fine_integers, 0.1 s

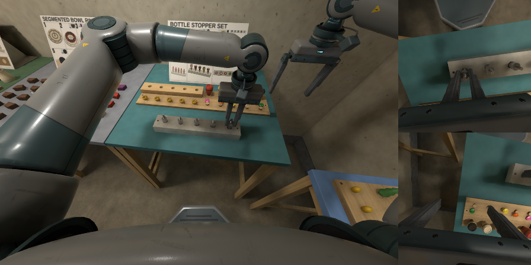R 567 -356 149, 0 1 -100, 13 99 1, 128. L 479 -132 64, 0 0 -100, 13 99 0, 21. Base. Camera 129 -3 470, 59 0 -80, 0 -100 0
56693,-35648,14855,1977,31316,97,12800,47855,-13160,6409,-1977,-31347,4,2142,0,0,0

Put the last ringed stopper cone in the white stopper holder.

56676,-35641,14866,1976,31316,97,12800,47807,-13155,5080,-1986,-31357,23,42,-13,-2,1
